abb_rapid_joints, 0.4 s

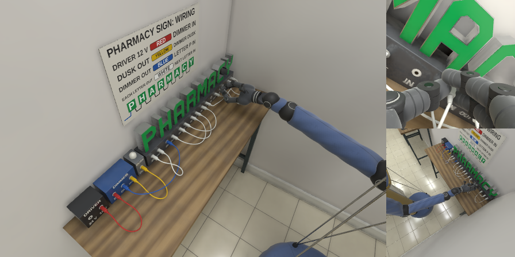R joints -5 4 14 105 -8 -24 61, 814 -423 914, 96 -13 -25, 3 -82 57, 0, tips 0 -11 175, 15 -2 175, -15 13 178. Torso joints 880. Base. Camera 427 470 1608, 38 -58 -72, -83 -56 1
MoveAbsJ [-5.3,4.0,14.1,104.9,-7.6,-24.2,60.7], vmax, fine, tool0;
g_MoveTo 0.0;
Set_thumb [0.0,-10.6,174.7];
Set_index [15.2,-1.7,174.6];
Set_middle [-15.2,13.3,178.3];
Set_torso [880.4];
Set_base [0.0,0.0,0.0];

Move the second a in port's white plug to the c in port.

MoveAbsJ [-5.0,6.3,16.2,102.9,-10.3,-22.7,63.3], vmax, fine, tool0;
Set_thumb [0.0,12.6,162.0];
Set_index [15.2,-14.6,167.5];
Set_middle [-15.2,-9.3,167.6];
